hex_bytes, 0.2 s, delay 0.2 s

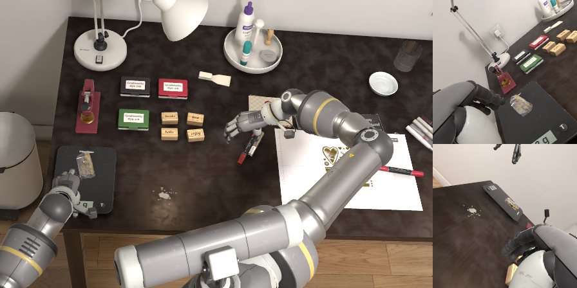R 256 1483 1031, -14 99 -2, -98 -14 -12, 61, tips 12 3 105, 18 76 105, 3 76 105, -11 76 102, -23 77 91. L -178 1435 793, 8 98 17, 4 17 -99, 81, tips 12 11 103, 18 -88 105, 3 -89 105, -11 -90 102, -23 -86 87. Camera 2360, 10 82 56, 99 -12 0

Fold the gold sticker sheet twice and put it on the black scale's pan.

done
